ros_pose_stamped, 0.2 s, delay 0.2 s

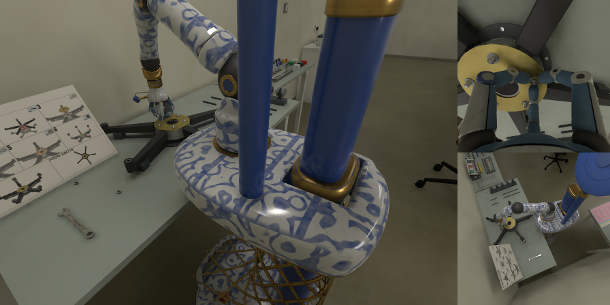R 572 -133 852, 0 -1 -100, 64 -77 1, 16, tips 0 -15 132, 14 8 132, -14 8 132. Base. Camera -230 452 1296, 49 -66 -56, -82 -58 -3
pose: {position: {x: 0.5716, y: -0.1326, z: 0.8517}, orientation: {x: 0.941, y: 0.339, z: 0.000, w: 0.005}}
gripper: {position: 0.0160}
thumb: {thumb_x: 0.0000, thumb_y: -0.0154, thumb_z: 0.1325}
index: {index_x: 0.0143, index_y: 0.0083, index_z: 0.1325}
middle: {middle_x: -0.0140, middle_y: 0.0081, middle_z: 0.1325}
base: {forward: 0.0000, left: 0.0000, turn_left: 0.000}

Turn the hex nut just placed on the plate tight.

pose: {position: {x: 0.5714, y: -0.1326, z: 0.8519}, orientation: {x: 0.941, y: 0.338, z: 0.000, w: 0.005}}
gripper: {position: 0.0010}
thumb: {thumb_x: 0.0000, thumb_y: 0.0053, thumb_z: 0.1188}
index: {index_x: -0.0115, index_y: -0.0060, index_z: 0.1111}
middle: {middle_x: 0.0116, middle_y: -0.0066, middle_z: 0.1108}
base: {forward: 0.0000, left: -0.0001, turn_left: 0.000}
